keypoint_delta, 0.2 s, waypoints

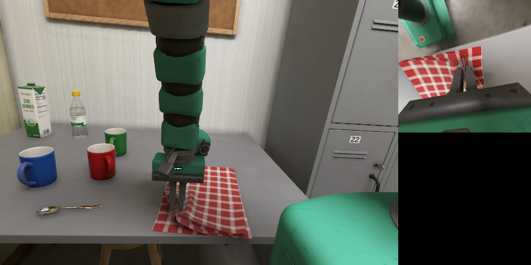R -29 314 411, 0 100 0, -100 0 -2, 7. Camera 362, 2 31 95, 100 -8 0

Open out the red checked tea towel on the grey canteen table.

R500511500495499500504499500
